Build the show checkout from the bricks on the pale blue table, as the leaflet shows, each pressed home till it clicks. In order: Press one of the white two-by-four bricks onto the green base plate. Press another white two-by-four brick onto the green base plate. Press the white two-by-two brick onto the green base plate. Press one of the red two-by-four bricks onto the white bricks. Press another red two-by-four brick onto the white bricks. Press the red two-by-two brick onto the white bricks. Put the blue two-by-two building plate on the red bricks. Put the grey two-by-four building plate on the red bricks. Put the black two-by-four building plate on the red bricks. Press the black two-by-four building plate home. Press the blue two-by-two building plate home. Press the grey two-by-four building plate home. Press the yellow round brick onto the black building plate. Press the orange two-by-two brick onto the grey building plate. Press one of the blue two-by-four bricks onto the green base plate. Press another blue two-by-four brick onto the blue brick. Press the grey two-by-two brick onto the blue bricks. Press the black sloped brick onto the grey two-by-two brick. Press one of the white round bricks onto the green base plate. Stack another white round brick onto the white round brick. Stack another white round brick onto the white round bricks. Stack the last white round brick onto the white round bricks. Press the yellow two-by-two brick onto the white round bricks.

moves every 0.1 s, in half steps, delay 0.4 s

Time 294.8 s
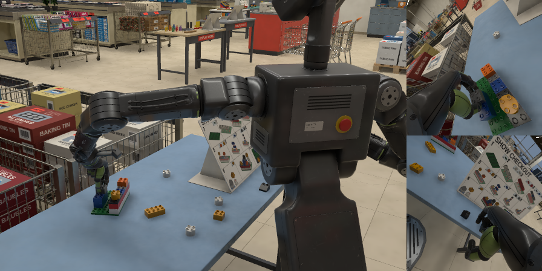C522 R586666593500600500415500553026t516518606i516576608m506543574r490540567l479539560e673637550 L414676572499600500493500400026t514474624i523434625m506433625r490458556l478459551e441582496

hold
hold
R524496504 L502496499t502485496i499507498m500508497
R549494510 L502494499t500499500i500501500m500501500
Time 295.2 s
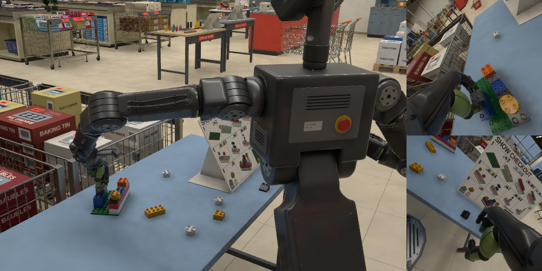C522 R585666593500600500415500553026t516518606i516576608m506543574r490540567l479539560e673637550 L414675572499600499493499400026t514474624i523433625m506433625r490457556l478459551e441582496

R575492515 L503490500t500502500i500498500m500498500
R593490519 L503484500t500503500i500496500m500496500
R606488522 L503462500t500509500i500490500m500490500r500501502l500501501
R604490523 L509442498500502500500i500491500m500491500r500503503l500502505
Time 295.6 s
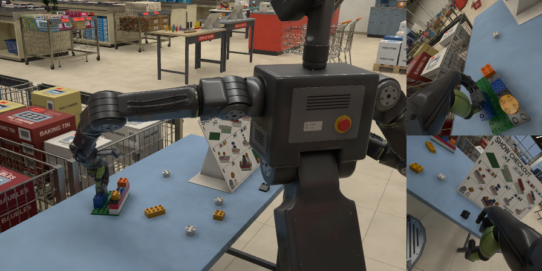C522 R590666594500600500415500553026t516518606i516576608m506543574r490540567l479539560e677633549 L414675571500600499493499400028t515475624i523433625m506433625r490458556l478459551e441582496

R596492522e560388489 L544444499500514500500t500506500i500495500m500494500r500502506l500501504
R582496520 L586460497500528500500t501501500r500501504
R558506516 L613478496500538500500r500500503l501501504
R536516510 L623488496500544500500r500500502l501501504
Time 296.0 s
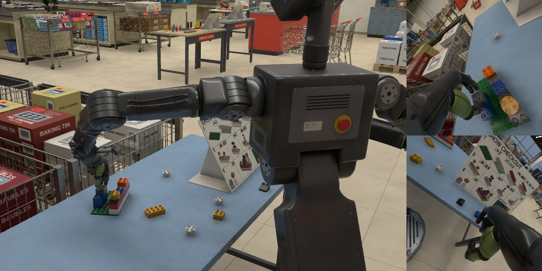C522 R608664598500600500415500553026t516518606i516576608m506543574r490540567l479539560e695611546 L415670571499600499492499400041t514481624i523426625m506426625r490458557l478459551e441578493

R519514505 L630494498502546499500r500500502
L628496499502546499500r500500502l500500502
L628498499499546498500r500500502
L630498501499546498500r500500502
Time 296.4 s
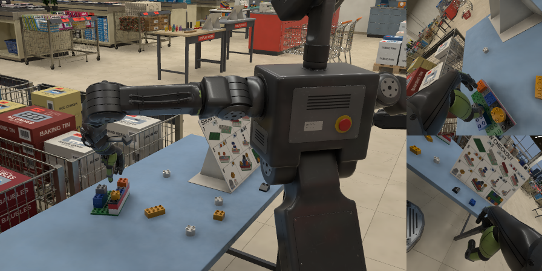C522 R623664602499600500415500553026t516518606i516576608m506543574r490540567l479539560e701597546 L433663571498600499471499404047t515484624i523423625m506422625r490460562l478461557e442573488

L630498505499546498500
L631500510499546498500
L628500515502546499500
L626498519502546499500e498550572
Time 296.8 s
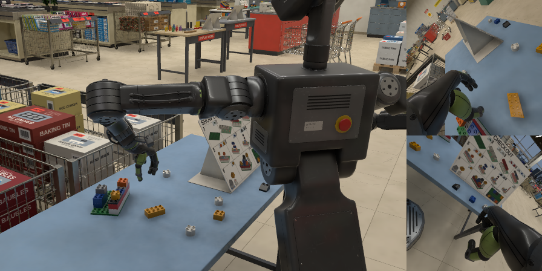C522 R625666602500600500415500553026t516518606i516576608m506543574r490540567l479539560e701596545 L461662571498600500440499420047t515484624i523423625m506422625r490460565l478461560e442575490

L626496526500546500500
L624496533500546500500
L621500535499546498500
L619500539500546497500
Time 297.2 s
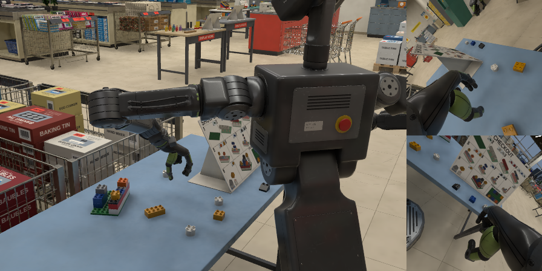C522 R625666602500600500415500553026t516518606i516576608m506543574r490540567l479539560e701596545 L492662574499600500414499448047t515484624i523423625m506422625r490460566l478461560e441584501

L617498546502546499500e549548629
L616498549500546500500
L615500550500544500500
L616504549502544499500
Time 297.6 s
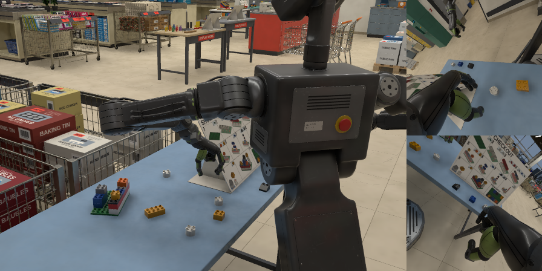C522 R625666603500600500415500553026t516518606i516576608m506543574r490540567l479539560e701596545 L515662580499600500403499477047t515484624i523423625m506422625r490460566l478461560e445598525

L616510549502546499500
L611520548502546499500e618520601
L593542539502544499500e614520576
L566562527502540499500
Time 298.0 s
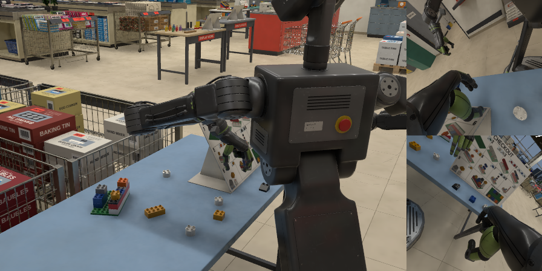C522 R625666603500600499415500553026t516518606i516576608m506543574r490540567l479539560e702596546 L541663591499600500401499510047t515484624i523423625m506422625r490460566l478461560e462606553

L533566510500530500500
L507554502502520499500
L496530498502512499500
hold
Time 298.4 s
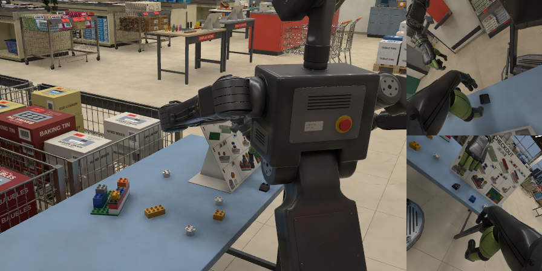C522 R625666603500600500415500553026t516518606i516576608m506543574r490540567l479539560e702596545 L564672602500600500411500546047t515484624i523423625m506422625r490460566l478461560e486611569

hold
R499498498 L500498497
hold
hold
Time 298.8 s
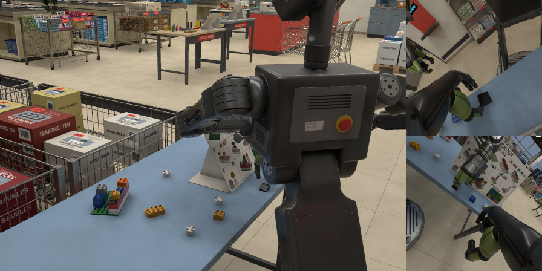C522 R625666603500600500415500553026t516518606i516576608m506543574r490540567l479539560e701596545 L565680602500600500416500555047t515484624i523423625m506422625r490460566l478461560e492615570

hold
R496498495 L496498498
R495498496 L496500498
L496500498
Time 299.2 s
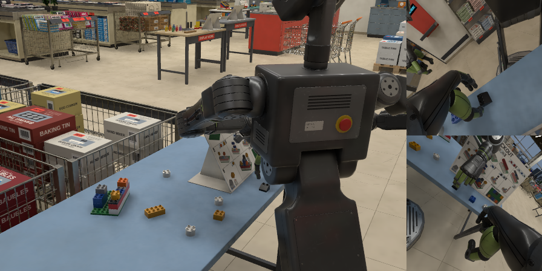C522 R625666603500600499415500553026t516518606i516576608m506543574r490540567l479539560e701596545 L565680602500600501416500555047t515484624i523423625m506422625r490460566l478461560e492615570

R498496497
hold
hold
L499510496
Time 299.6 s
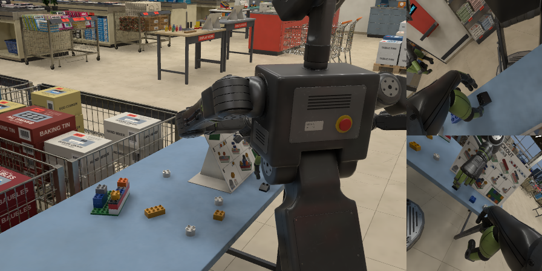C522 R624666602500600500415500553026t516518606i516576608m506543574r490540567l479539560e701597545 L564680602500600501416500555047t515484624i523423625m506422625r490460566l478461560e491615570

L499524496501500502500
L499528496
L499524498
L499518498
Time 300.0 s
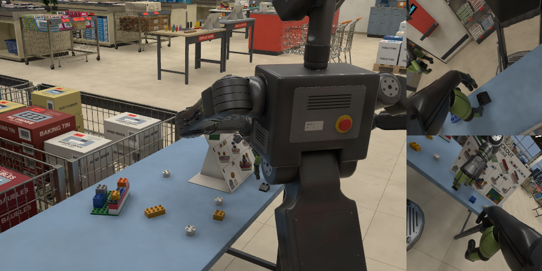C522 R624666602500600500415500553026t516518606i516576608m506543574r490540567l479539560e701597545 L564682602500600501416500555047t515484624i523423625m506422625r490460566l478461560e492615570

L499510498
L499504498
L499500498
hold
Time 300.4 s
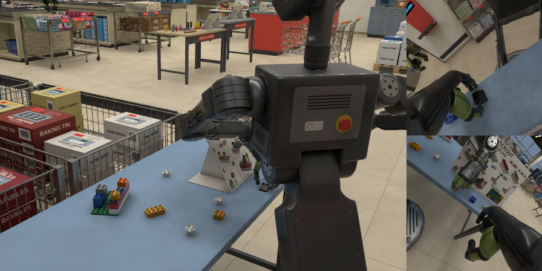C522 R624666602500600499415500553026t516518606i516576608m506543574r490540567l479539560e701597545 L564687602499600501416499555047t515484624i523423625m506422625r490460566l478461560e494618569

hold
L499498498t500488500i500511500m500512500
L499500498
Lt500489500i500511500m500512500
Lt500498500i500502500m500500499
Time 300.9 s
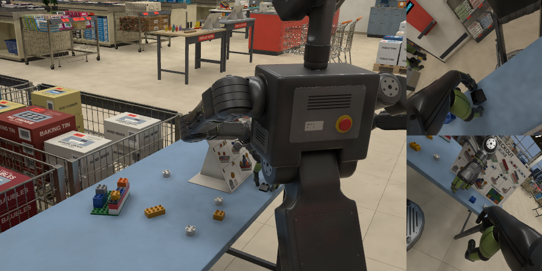C522 R624666602500600499415500553026t516518606i516576608m506543574r490540567l479539560e701597545 L564687602499600501416499555046t515484624i523423625m506422625r490460566l478461560e494618569

Lt501490497i500503499m500504498r500499499l501500499
L498496497t502478493i499508497m500509496r500500497l501500497
L498470497500496500500t503472490i498513496m499513495
L496436498500490500500t502474491m499514495r500500497l501500497e469470506
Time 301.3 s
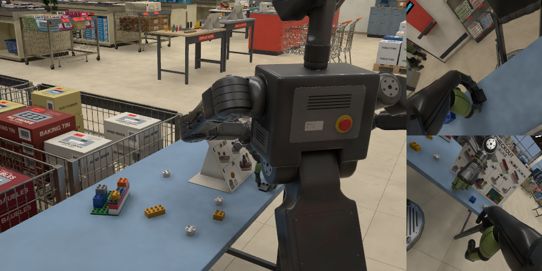C522 R624666602500600500415500553026t516518606i516576608m506543574r490540567l479539560e701597545 L564687602499600501416499555029t515476625i524433626m506432626r490460566l478461560e494618569

L484408492500476500500t502473490i498516495m499516494r500500497l501500497e440458498
L463400481500464500500r500500497e416456479
L429418467499458498500r500500497l500500498e394464451
L400446453499456498500i499515496r500499497l500500498e383470424
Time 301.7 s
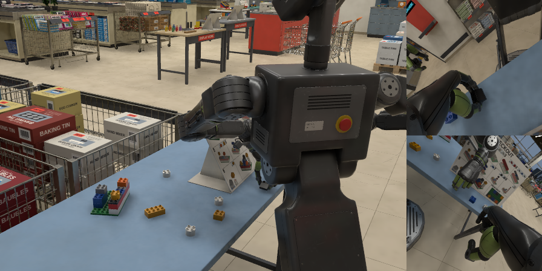C522 R624666602500600499415500553026t516518606i516576608m506543574r490540567l479539560e701597545 L564681602499600501414499552026t516473624i523432625m506432625r490460563l479461557e491615569

L386470447499456498500e384476400
L384484445500456500500e397474387
L384492445500456500500r499499498l500499499e411470379
L383498447497456500500e422460373
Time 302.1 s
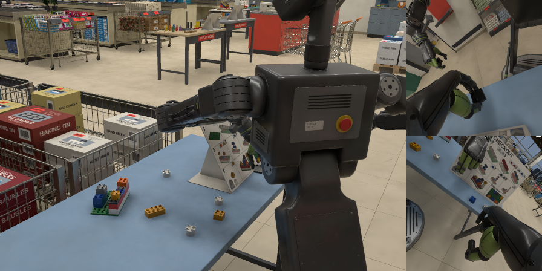C522 R624666602499600499415500553026t516518606i516576608m506543574r490540567l479539560e701597545 L547664594499600501402499520026t516473624i524432625m506433625r491460558l479461553e468607559

L382500449497456500500
L382500455500456500500r500498499l500499499
L380500459500458500500
L378500463500458500500
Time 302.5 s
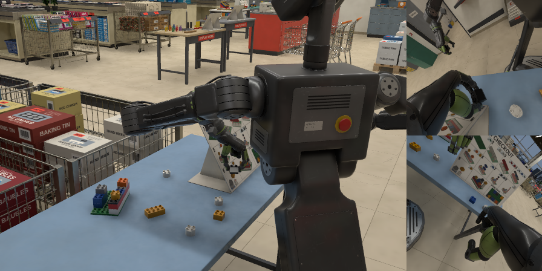C522 R624666602500600500415500553026t516518606i516576608m506543574r490540567l479539560e701596546 L525662584499600501400499492026t516473624i524433625m506433625r490459557l479460552e449600533

L377498469500456500500
L372498472498456501500
L373498480498456501500
L372500485500456500500
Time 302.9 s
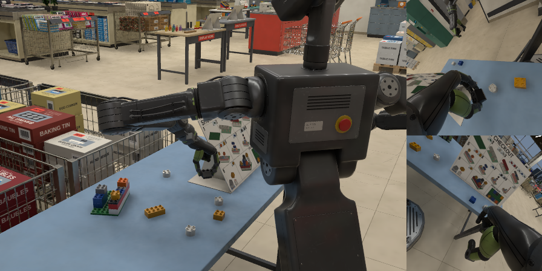C522 R624666602500600500415500553026t516518606i516576608m506543574r490540567l479539560e701596546 L496662575500600501410500456026t516473624i524433625m506433625r490457556l478459551e441588507

L371500491500456500500
L372500495500456500500
L372498498498456501500
L372498501500456503500m500514495l500499500
